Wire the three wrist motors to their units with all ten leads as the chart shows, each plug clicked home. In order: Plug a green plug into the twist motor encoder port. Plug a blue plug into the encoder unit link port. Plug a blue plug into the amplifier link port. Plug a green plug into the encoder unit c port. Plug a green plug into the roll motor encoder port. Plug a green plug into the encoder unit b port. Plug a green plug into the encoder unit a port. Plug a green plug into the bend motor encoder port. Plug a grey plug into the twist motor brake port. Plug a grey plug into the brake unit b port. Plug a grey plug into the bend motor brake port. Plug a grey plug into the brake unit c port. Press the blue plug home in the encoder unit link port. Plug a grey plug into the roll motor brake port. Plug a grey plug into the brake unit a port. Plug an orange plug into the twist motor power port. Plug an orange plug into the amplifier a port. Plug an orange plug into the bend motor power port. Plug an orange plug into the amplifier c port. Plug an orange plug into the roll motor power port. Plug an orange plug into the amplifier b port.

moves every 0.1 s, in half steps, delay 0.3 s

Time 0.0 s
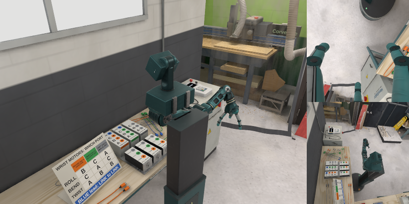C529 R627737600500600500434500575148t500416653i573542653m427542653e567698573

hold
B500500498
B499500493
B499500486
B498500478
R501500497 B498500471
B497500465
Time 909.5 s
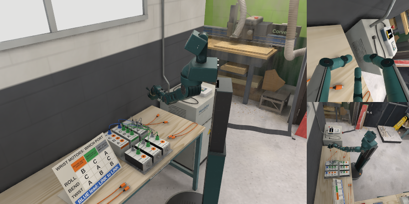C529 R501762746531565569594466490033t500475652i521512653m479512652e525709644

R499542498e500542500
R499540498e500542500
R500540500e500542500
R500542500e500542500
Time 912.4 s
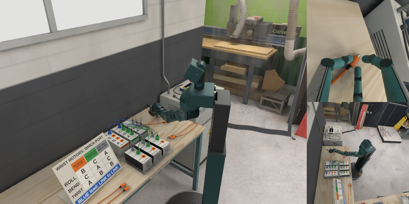C529 R500805746529566569594467491027t500477652i518511652m481511652e525750645

hold
hold
R498500501498498501500
hold
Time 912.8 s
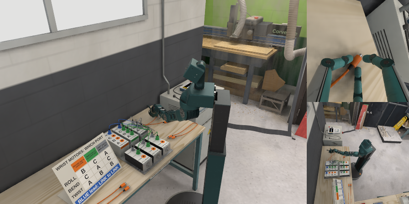C529 R500808746529566569594467492029t500477653i520511652m480511652e525749645

R499498503497498499500
hold
R500498500
hold
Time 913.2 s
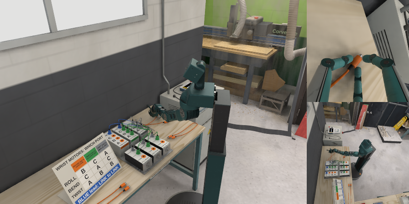C529 R500808746528567569594467493029t500477653i519511652m480511652e525749645

hold
hold
R500502500
hold
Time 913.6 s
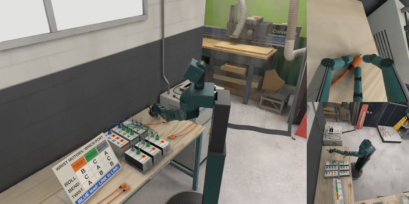C529 R500807746528567568594467494029t500477653i519511652m480511652e525748646

R500502500
R500502500
hold
R500502500
hold
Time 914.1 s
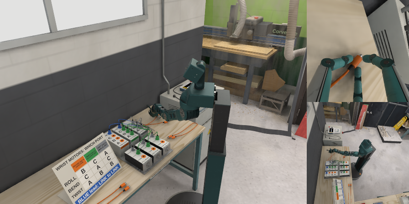C529 R500808746528567568594467494029t500477653i519511652m480511652e525748646

R500504500
hold
R501504497
hold
R500502500
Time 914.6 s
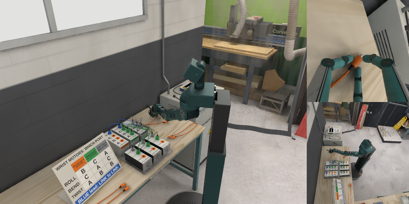C529 R500808746528567568594467494029t500477653i519511652m480511652e525747646

R498502501
R498504501
hold
R500500500
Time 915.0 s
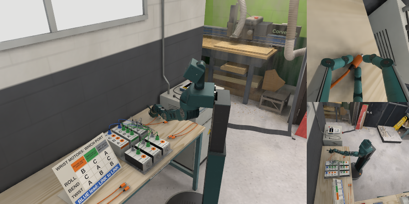C529 R500809746528567568594467494029t500477653i519511652m480511652e525748646

hold
hold
hold
hold
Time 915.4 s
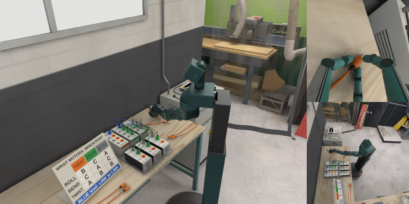C529 R500809746528567569594467494028t500477653i520511652m481511652e525747647

hold
R500502500m499500501
R500504500
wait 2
R500504500
Rt500506500i496498500m504498500
